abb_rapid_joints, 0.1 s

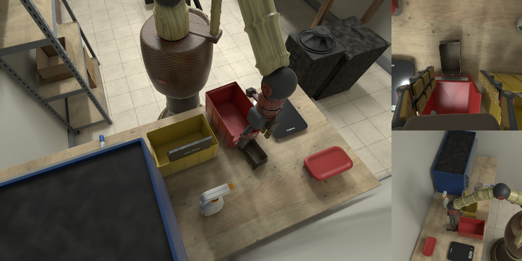R joints -53 31 19 82 0 47 1, 429 529 143, 1 1 -100, 79 -61 0, 92. Torso joints 330. Camera 830 490 807, -45 -21 -87, -41 91 -1
MoveAbsJ [-53.1,31.0,18.7,81.6,-0.4,47.4,0.8], vmax, fine, tool0;
g_MoveTo 92.0;
Set_torso [330.0];

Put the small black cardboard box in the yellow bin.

MoveAbsJ [-54.2,35.8,17.9,77.1,0.1,48.5,0.6], vmax, fine, tool0;
